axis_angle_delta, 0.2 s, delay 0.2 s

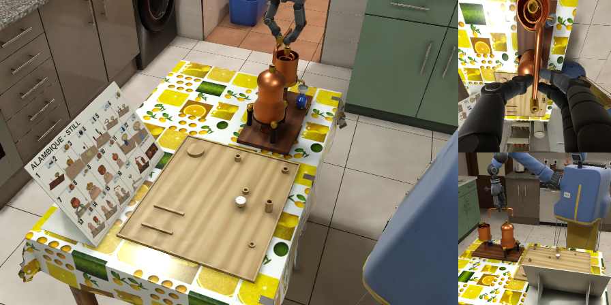R 763 -247 368, -5 9 -99, -92 -40 1, 6, tips 0 -12 176, 15 16 177, -15 16 177. Base. Camera -27 792 1046, 52 -53 -67, -71 -71 0

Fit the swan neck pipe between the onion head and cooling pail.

position: 2.7 -3.0 -0.6; rotation: -0.73 -0.68 0.02 0.5; gripper: 0.0; thumb: 0.0 1.9 -0.9; index: 0.0 -1.5 -0.6; middle: 0.0 -1.5 -0.6
